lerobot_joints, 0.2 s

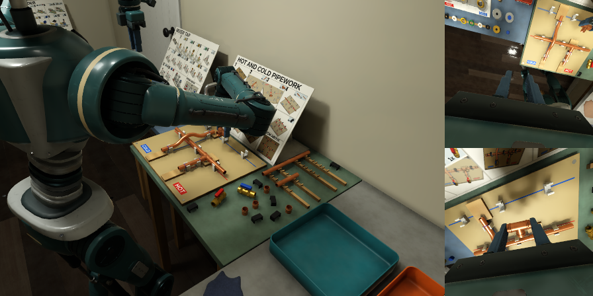R joints 65 33 -75 84 72 -89 79, 504 -168 97, -3 2 -100, -51 -86 0, 46. L joints 130 34 -117 99 -58 84 32, 444 151 363, 0 0 -100, -40 -92 0, 30. Torso joints 471. Base. Camera -301 -658 683, 70 43 -58, 53 -85 1
{"right_j1.pos": 65.5, "right_j2.pos": 33.3, "right_j3.pos": -75.2, "right_j4.pos": 84.1, "right_j5.pos": 71.8, "right_j6.pos": -89.2, "right_j7.pos": 78.9, "right_grip.pos": 42, "left_j1.pos": 130.4, "left_j2.pos": 34.0, "left_j3.pos": -116.9, "left_j4.pos": 99.0, "left_j5.pos": -58.1, "left_j6.pos": 83.9, "left_j7.pos": 31.9, "left_grip.pos": 28, "t1.pos": 470.8, "forward.pos": 0.0, "left.pos": 0.0, "turn_left.pos": 0.0}

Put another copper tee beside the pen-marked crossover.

{"right_j1.pos": 67.8, "right_j2.pos": 24.2, "right_j3.pos": -75.5, "right_j4.pos": 70.3, "right_j5.pos": 71.4, "right_j6.pos": -88.6, "right_j7.pos": 70.8, "right_grip.pos": 33, "left_j1.pos": 130.4, "left_j2.pos": 34.0, "left_j3.pos": -116.8, "left_j4.pos": 99.0, "left_j5.pos": -58.1, "left_j6.pos": 83.9, "left_j7.pos": 31.8, "left_grip.pos": 28, "t1.pos": 470.7, "forward.pos": 0.0, "left.pos": 0.0, "turn_left.pos": 0.0}
